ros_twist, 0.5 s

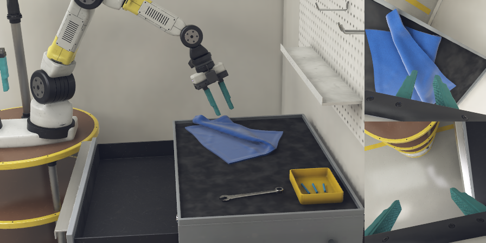R 511 52 1230, 0 0 -100, 0 100 0, 110. L 257 741 1039, 16 37 -91, -23 91 33, 37. Camera 2135 569 1726, -93 2 -36, 3 100 -4

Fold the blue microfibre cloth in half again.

right_twist: {linear: {x: 0.000, y: 0.000, z: 0.000}, angular: {x: 0.00, y: 0.00, z: 0.00}}
right_gripper: {position: 0.110}
left_twist: {linear: {x: 0.070, y: 0.177, z: 0.008}, angular: {x: -0.40, y: -0.45, z: 0.32}}
left_gripper: {position: 0.041}
